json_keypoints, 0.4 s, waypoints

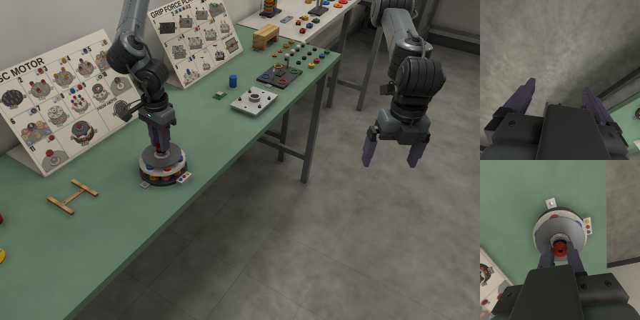R 381 -389 101, 1 0 -100, 61 79 0, 27. L 570 168 219, 0 0 -100, 0 -100 0, 94. Base. Camera 1244 -185 788, -76 2 -65, 0 100 3
{"right": {"points": [380.4, -388.8, 221.1, 366.5, -407.7, 101.1, 395.5, -370.5, 101.2]}, "left": {"points": [570.3, 168.5, 338.5, 570.3, 111.5, 218.6, 570.3, 225.5, 218.5]}, "base": [0.0, 0.0, 0.000]}

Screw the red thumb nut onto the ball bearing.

{"right": {"points": [380.2, -389.3, 220.6, 359.5, -392.0, 100.6, 401.3, -385.7, 100.7]}, "left": {"points": [569.5, 168.8, 338.8, 569.5, 111.8, 218.8, 569.5, 225.8, 218.8]}, "base": [-0.2, -0.1, 0.000]}
